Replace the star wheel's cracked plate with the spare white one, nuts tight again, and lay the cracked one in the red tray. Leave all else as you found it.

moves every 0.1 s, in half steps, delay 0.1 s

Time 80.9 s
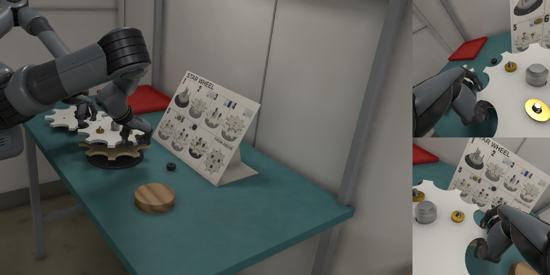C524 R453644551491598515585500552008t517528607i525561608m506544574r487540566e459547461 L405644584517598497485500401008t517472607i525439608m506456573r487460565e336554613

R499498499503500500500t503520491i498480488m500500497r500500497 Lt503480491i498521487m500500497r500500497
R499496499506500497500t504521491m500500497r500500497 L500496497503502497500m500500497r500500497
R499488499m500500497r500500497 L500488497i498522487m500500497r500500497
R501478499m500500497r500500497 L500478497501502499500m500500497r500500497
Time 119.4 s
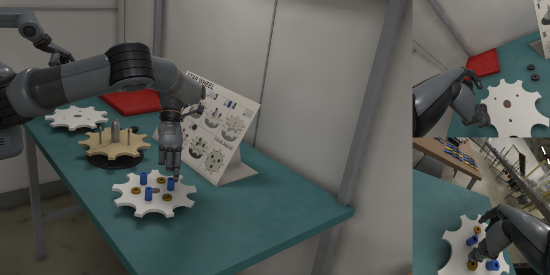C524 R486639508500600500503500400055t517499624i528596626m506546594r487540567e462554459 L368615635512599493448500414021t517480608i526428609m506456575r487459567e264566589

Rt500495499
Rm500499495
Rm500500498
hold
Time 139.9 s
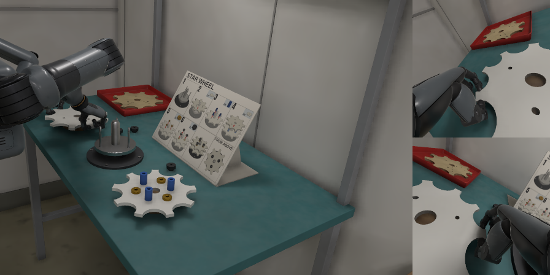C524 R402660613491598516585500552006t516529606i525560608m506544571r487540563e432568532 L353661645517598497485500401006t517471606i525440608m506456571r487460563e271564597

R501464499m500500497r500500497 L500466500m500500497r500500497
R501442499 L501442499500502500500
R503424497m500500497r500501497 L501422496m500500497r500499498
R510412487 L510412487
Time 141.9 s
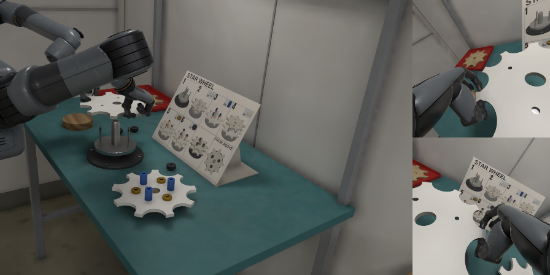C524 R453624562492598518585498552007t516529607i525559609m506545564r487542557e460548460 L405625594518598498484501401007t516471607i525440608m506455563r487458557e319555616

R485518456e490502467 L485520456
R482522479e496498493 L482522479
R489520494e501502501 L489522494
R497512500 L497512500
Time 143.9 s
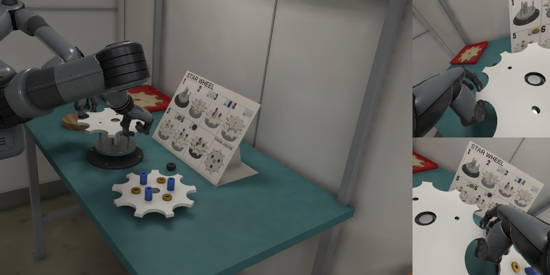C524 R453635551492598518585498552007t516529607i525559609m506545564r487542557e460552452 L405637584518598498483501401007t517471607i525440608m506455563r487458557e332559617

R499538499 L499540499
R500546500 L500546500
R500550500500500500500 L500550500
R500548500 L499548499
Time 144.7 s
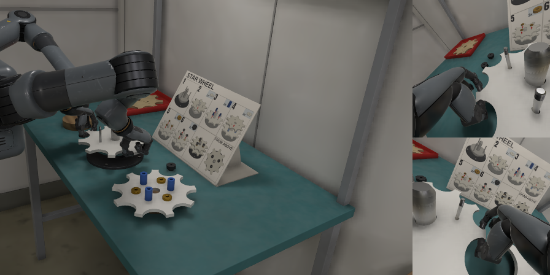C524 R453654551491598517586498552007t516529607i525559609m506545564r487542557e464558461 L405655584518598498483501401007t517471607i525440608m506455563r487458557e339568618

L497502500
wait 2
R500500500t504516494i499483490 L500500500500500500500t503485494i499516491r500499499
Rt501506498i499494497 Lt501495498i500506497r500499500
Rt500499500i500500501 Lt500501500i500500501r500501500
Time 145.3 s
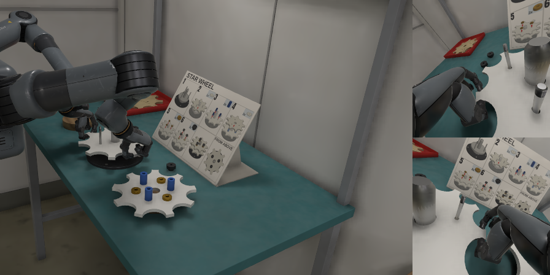C524 R453655551492598517586498552007t516529608i525559609m506545564r486543556e465559462 L405656584518598498483501401007t517471607i525440608m506455563r487458557e340569618

R500498500i500501500 Lt500501500i500499500r500501501
Rt500498499i500501499 Lt500502500i500499500
Rt500498500i500501499 Lt500502500i500499499
Rt500494500i500506499m500500502r500499502 Lt500506501i501494500m500501502r500500501
Rt501490500i501512499m500499506r500499505 Lt500510501i501489499m500501505r500501505
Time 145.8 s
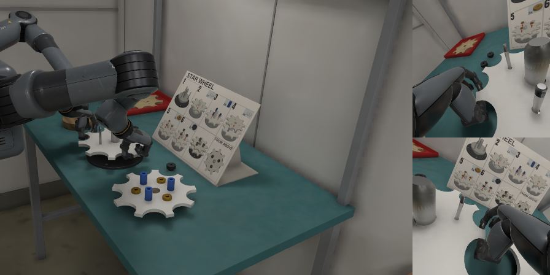C524 R453655551492598517585498552012t516526608i525563610m506545564r486543556e465559462 L405656584518598498483501401011t517474607i525437609m506455563r487458557e339569618

Rt501493499i501510499m500500506r500499506 Lt501508500i501491500m500500506r500502506
Rt501499500i501505500m500500506r500499505 Lt500502499i500496500m500500506r500501506
Rm500500505r500499505 Lt500498500m500500506r500500504
Ri500499500m500499504r500499504 Lm500501505r500500503
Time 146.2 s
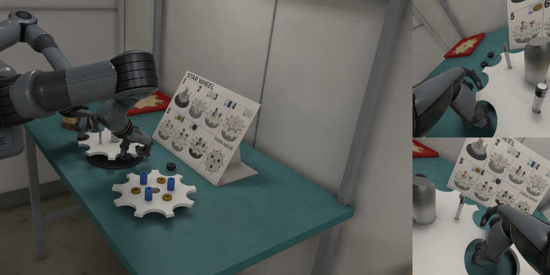C524 R453655551492598518585498552024t517519608i526573609m506544571r487541563e465559462 L405656584518598498483501401023t517481607i526427609m506456570r487460564e339569618

Rt500501500m500500503r500499503 L500498500
R500498500
Rm500500501r500500501 L500496500
R499496499
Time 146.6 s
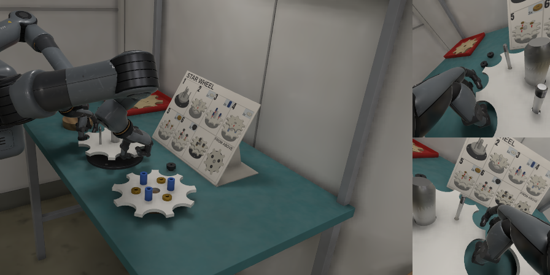C524 R453654551492598517585498552022t517520608i526572609m506544575r487540566e465558462 L405656584518598498483501401021t517480608i526428609m506456574r487460566e339569618

R499492499 L500494500
R500476500 L500480500
R500460500 L500468500
R499454501 L499464499
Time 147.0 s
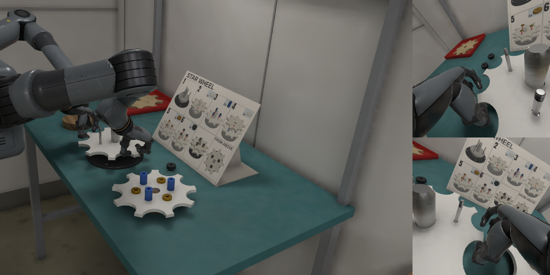C524 R453651551492598518585498552021t517520608i526572609m506544575r487540567e464557460 L405653584518598498483501401021t517480608i526428609m506456574r487460566e338567618

R500458500 L499468499
R500476500 L500480500
R500492500
hold
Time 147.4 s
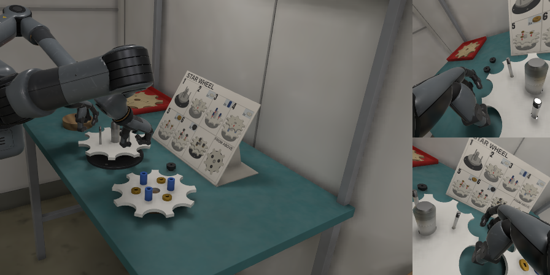C524 R453644551492598518585498552021t517520608i526572609m506544575r487540567e462555456 L405647584518598498483501401021t517480608i526428609m506456574r487460566e336564617

hold
hold
Rt500498503i500504505m500500504
Rt500490511i501514513m500506522
Rt499477515i502526515m500529543
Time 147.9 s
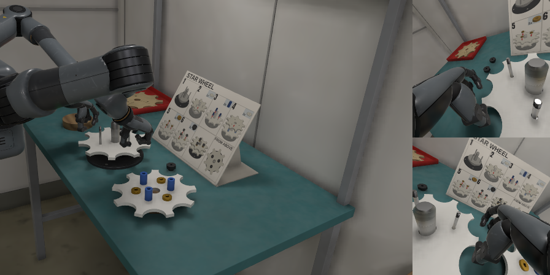C524 R453644551492598518585498552022t517520609i526573610m506544576r487540567e462554456 L405647584518598498483501401021t517480608i526428609m506456574r487460566e336564617

Rt500473510i502528508m500552542
Rt500478503m500554525
Rm500537506
Rt500495499m500517500
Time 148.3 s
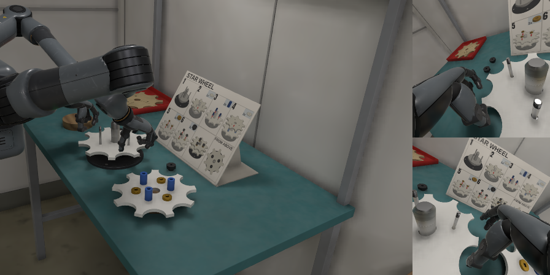C524 R453644551492598518585498552089t517492623i529605624m506590625r487540567e462555456 L405647584518598498483501401021t517480608i526428609m506456574r487460566e336564617

hold
hold
hold
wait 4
R500496497499510499500t500510502i499492501m500496500 L490490513500502500500
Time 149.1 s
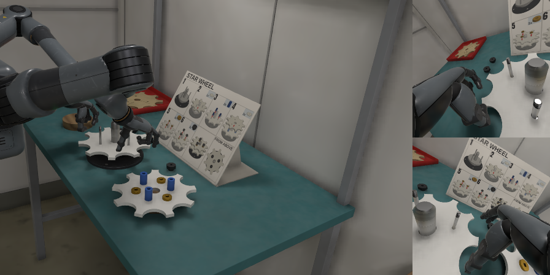C524 R453644551492598518585498552096t517487622i529606623m506607625r487540567e462555456 L405647584518598498483501401021t517480608i526428609m506456574r487460566e336564617

R501492496496520499500t500516502i499486501m500490500 L477476531500506500500
R499488493492534497500t500516501i499486501m500488500 L461458555500512503500
R500484489490546496500t500511500i499488500m500488500 L450444572500516503500
R504480473489556497500t500510500i499488500m500488500e497482542 L443436584500518500500
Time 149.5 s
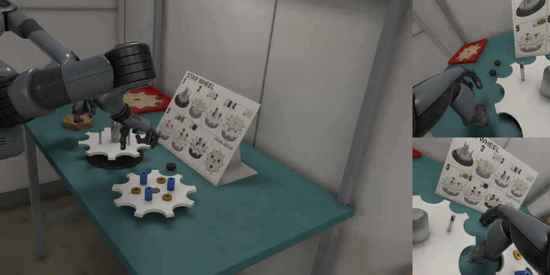C524 R454642549496599515594499535074t517504624i528591625m506596625r487540567e463554460 L399641592516599497477501403021t517480608i526428609m506456574r487460566e323560618

R512476455487560499500t500512500i499489500m500488500 L440434587500518500500
R519474436487554499500t500514500i499489500m500488500 L441432586500518503500
R525474425489546500500i499488500m500488500 L441430586501518504500
R526478421492538500500t500508500i499495500m500488500 L441430589501518501500
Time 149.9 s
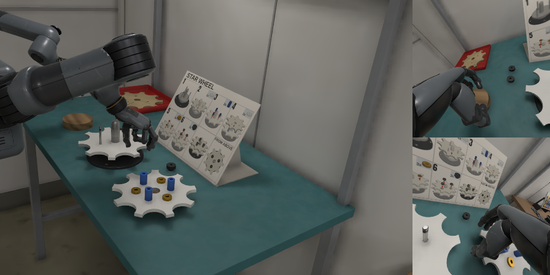C524 R457637539501600507600499495045t517518624i526577625m506581625r487540567e462551464 L386626611515599494464500407021t517480608i526428609m506456574r487460566e287559607

R525480420493532501500t500502500i500495500m500495500 L440432590501520501500
R523484421493530501500t500503500m500495500 L440444590500518503500
R523492427493528501500t500506498i500494499m500496499r500500499 L446462582500516503500e463516463
R522508439494524503500t500501500i500499500m500498500r500500501 L463494556501512501500e479516479
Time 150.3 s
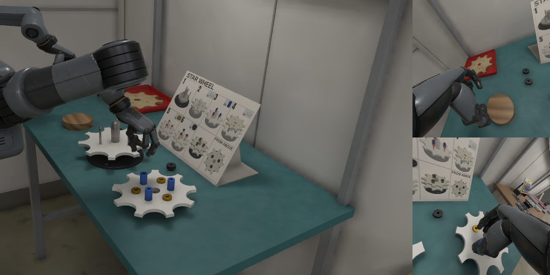C524 R462633522502600502596499471032t517523624i526570625m506572625r487540567e460551451 L372613630513599493452500412021t517480608i526428609m506456574r487460566e268562593

R516522453494516503500m500499500r500500501 L483520528501506501500
R510526473496508501500 L496520510501502501500
R504520490i500501500 L499508501
R501512499500502500500r500500499
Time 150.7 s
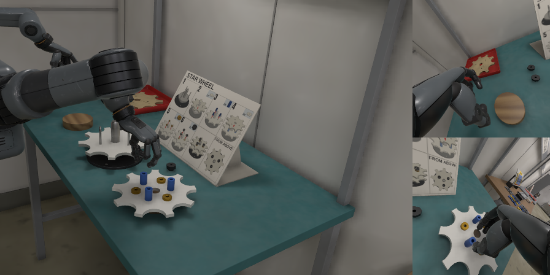C524 R465637513500600499592500461030t517523624i526569625m506570624r487540567e458554444 L369615636512599493448500415021t517480608i526428609m506456574r487460566e265564590

hold
hold
hold
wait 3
R497514500
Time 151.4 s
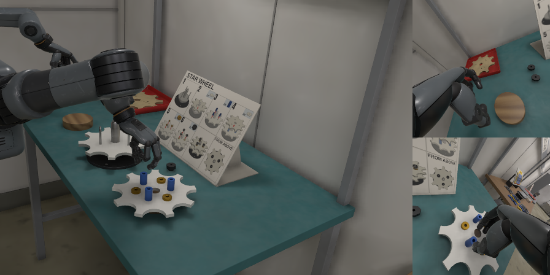C524 R465638513500600500592500461031t517523624i526570625m506570624r487540566e459554445 L369615636512599493448500415021t517480608i526428609m506456574r487460566e265564590

R496530501e507500518
R497536500e508500523
R499532501
R500530500
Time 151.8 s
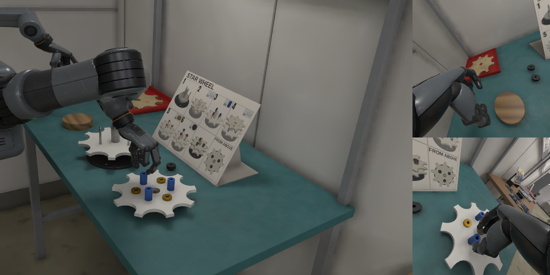C524 R464643513500600499592500461031t517523624i526570625m506570624r487540566e460554448 L369615636512599493448500415021t517480608i526428609m506456574r487460566e265564590

R500526500
R500516500
hold
hold
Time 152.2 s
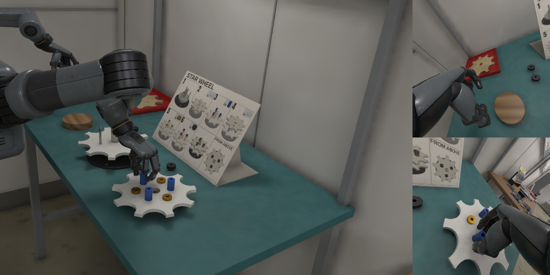C524 R464649513500600499592500461031t517523624i526570625m506570624r487540566e462556451 L369615636512599493448500415021t517480608i526428609m506456574r487460566e265564590

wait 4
R500500497t500506500i499495500m500495500
hold
Rt500506500i499494500m500495500
Rt500505500i499494500m500495500
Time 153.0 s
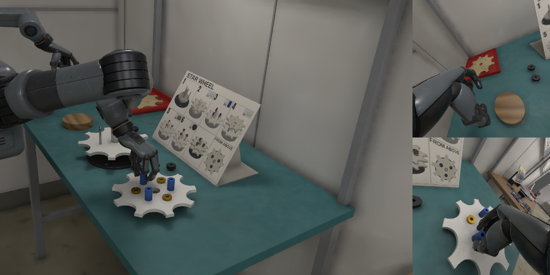C524 R464649513500600500592500461025t517526624i525568625m506568625r487540566e461556450 L369615636512599493448500415021t517480608i526428609m506456574r487460566e265564590

Rt500505500i499494500m500495500
Rt500505500i499494500m500495500
Rt500504499i500498499m500499499
Rt501509497i500497498m500497498r500500498
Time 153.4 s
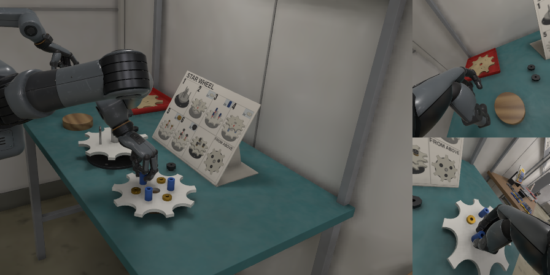C524 R464649513500600500592500461015t517530624i525561625m506562625r487540566e461556450 L369615636512599493448500415021t517480608i526428609m506456574r487460566e265564590

R500498500t502514495i500495497m500495497r500500497
R500492500i499494498r500500497
R500478500t501513496i499492498m500494498r500500497
R499462501r500500497
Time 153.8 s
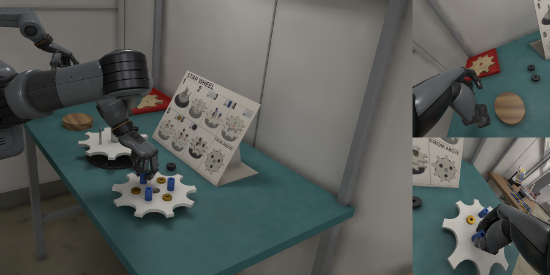C524 R464648513500600500592500461013t517533623i525561624m506562624r487540564e461556450 L369615636512599493448500415021t517480608i526428609m506456574r487460566e265564590

R496436510500496500500r500500497
R489416523500492500500r500500497
R474414554500484500500
R461426583500474500500m500493497r500501497e500460559
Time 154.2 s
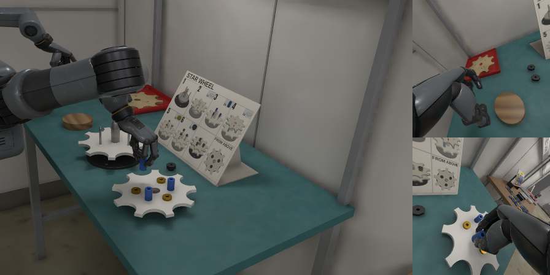C524 R463635515500600500593500463013t516533623i525561625m506563625r487540560e459553446 L369615635512599493448500415021t517480608i526428609m506456574r487460566e265564590

R451448604500468500500e502460588
R445468616500466500500e502468602
R445478616499464501500r500501499e496478605
R445480616501462501500e489482600
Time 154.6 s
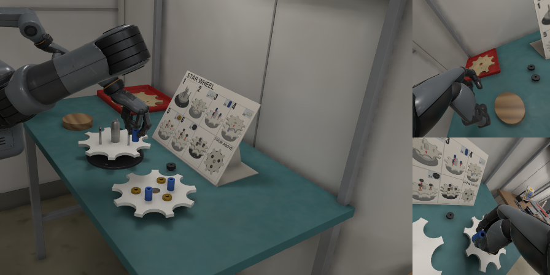C524 R453623536501600499599499485013t516533623i525561625m506562624r487541557e459545463 L368615636512599493448500415021t517480608i526428609m506456574r487460566e265564590

R445480616501464501500
R444480617501464501500
R444482620501462501500
R445488616503464500500
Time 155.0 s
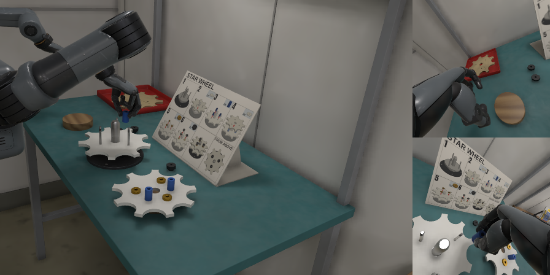C524 R441618562500600499599500512013t516533623i525561625m506562624r487542557e455542485 L369615635512599493448500415021t517480608i526428609m506456574r487460566e265564590

R454510599503468500500
R464532578503474500500
R483540545503486500500
R496536516
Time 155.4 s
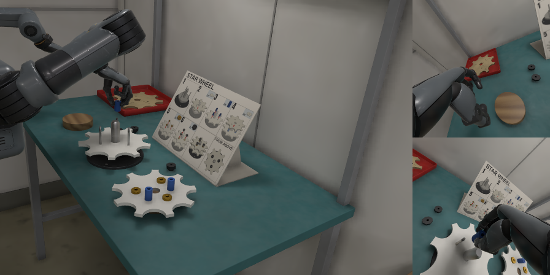C524 R430620583501600499594500535013t516533623i525561625m506562624r487542557e450545502 L368615636512599493448500415021t517480608i526428609m506456574r487460566e265564590

R500522503501498501500e499504504
R501508499
hold
hold
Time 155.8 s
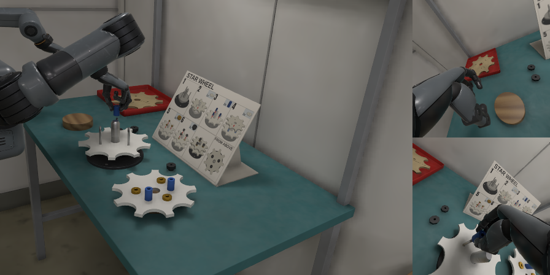C524 R429624585500600499593500538013t516533623i525561625m506562624r487542557e449546505 L369615636512599493448500415021t517480608i526428609m506456574r487460566e265564590

hold
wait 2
R500508500
R501516501t503512497r500501500
R501518501
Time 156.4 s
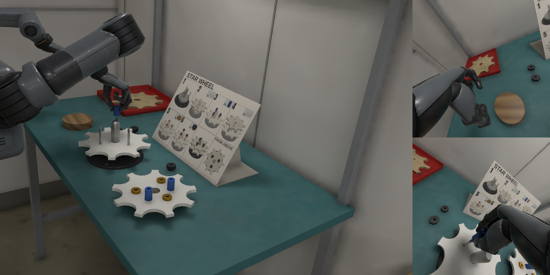C524 R429625585500600499593500538013t516533623i525561625m506562624r487542557e450547505 L369615636512599493448500415021t517480608i526428609m506456574r487460566e265564590

R501520501
R501532499
R501544499
R500554500
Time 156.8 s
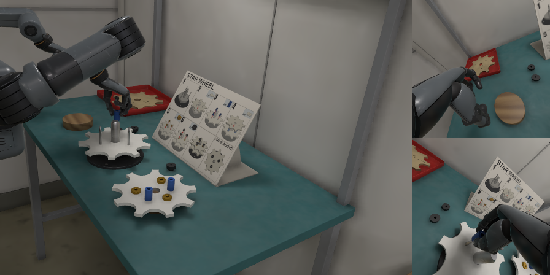C524 R430630586500600499593500537013t518532624i525561625m506562624r486543557e450549506 L369615636512599493448500415021t517480608i526428609m506456574r487460566e265564590

R500556500
R500548500
R500534500
R500516500t501514496m500495498
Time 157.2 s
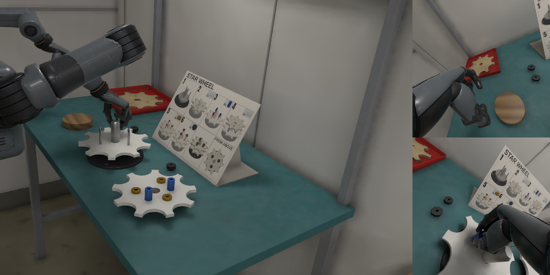C524 R430642586500600499593500538013t518532624i525560625m506561624r486543557e450554510 L369615636512599493448500415021t517480608i526428609m506456574r487460566e265564590

hold
hold
hold
Rt501510497i500495498m500496498
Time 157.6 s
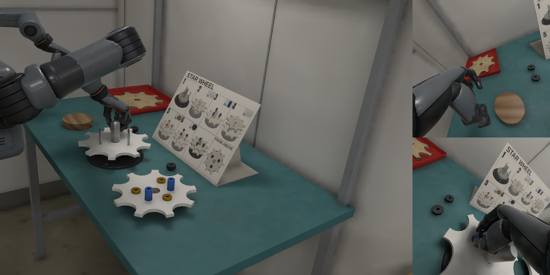C524 R430644586500600499593500537013t517532624i525560625m506562624r486543557e450555511 L368615636512599493448500415021t517480608i526428609m506456574r487460566e265564590

R500498500t500503499i500498499m500499499
Rt500499500i500501500m500501500
R500496500t500499500i500501500m500501500
Rt500499500i500502500m500502500
R500492500t500498500i500502500m500502500
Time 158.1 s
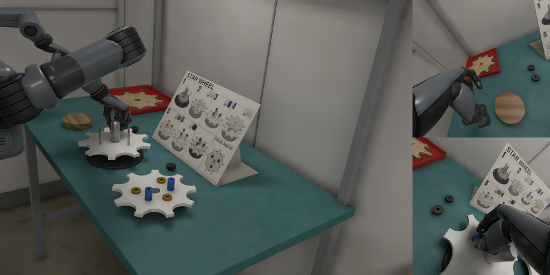C524 R430643586500600499593500538016t517530624i525562625m506563624r486543557e450555510 L369615636512599493448500415021t517480608i526428609m506456574r487460566e265564590

R500474500t500494500i501507500m500506500r500499501
R501450499t500494500i501508500m500507500r500499505
R503418494500502500500i501506500m500504500
R506396486500506500500i500502500r500499505
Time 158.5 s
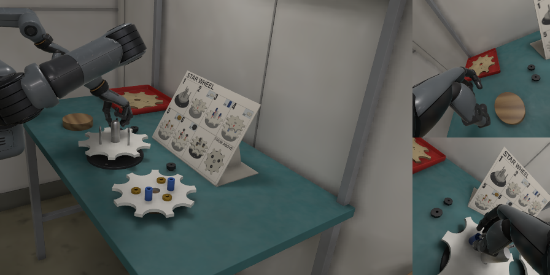C524 R430638586500600499593500537027t517525624i525568625m506569624r487542558e450552508 L369615636512599493448500415021t517480608i526428609m506456574r487460566e265564590

R520404452500518500500r500499505
R536428414500530500500r500499504
R549468390500538500500r500499503e522472414
R555500376500542500500
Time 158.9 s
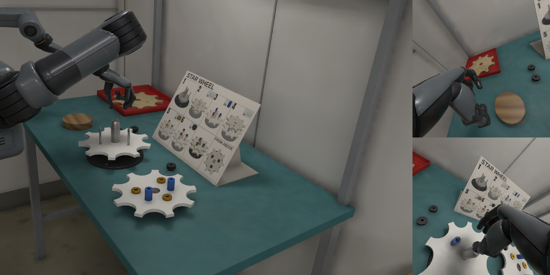C524 R434618576500600500597500525030t517523624i526570625m506570624r487541565e452543496 L368615636512599493448500415021t517480608i526428609m506456574r487460566e265564590

R556518372497544500500
R556522372497546500500
R556522372497546500500
R555522373497544500500
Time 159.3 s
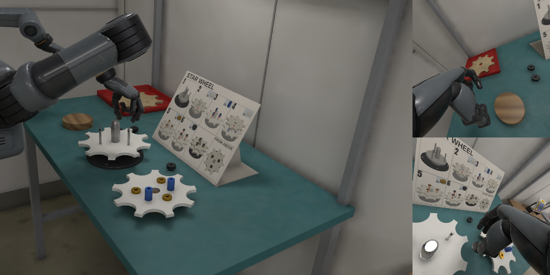C524 R446620549500600501600500493030t517523624i526570625m506570624r487540566e458543475 L369615636512599493448500415021t517480608i526428609m506456574r487460566e265564590

R556522372499544499500e498520393
R556522372499546499500
R555520373497546500500
R555524373497544500500
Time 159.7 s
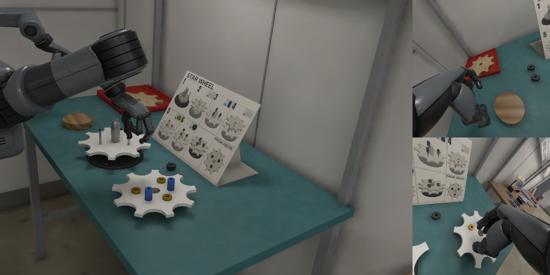C524 R458624521500600501592500461030t517523624i526570625m506570624r487540566e458548451 L369615636512599493448500415021t517480608i526428609m506456574r487460566e265564590

R550536380497540500500
R543548396497536500500
R529552432499524499500
R513548470499512499500
